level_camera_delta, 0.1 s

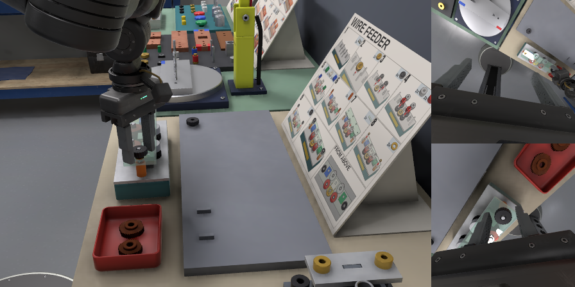R -144 407 748, 1 100 0, -55 0 -83, 45. L -175 57 1117, 0 100 0, 38 0 -93, 110. Camera 504, -1 47 88, 100 2 0

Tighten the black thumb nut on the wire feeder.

R500500500500468500500 L500500500
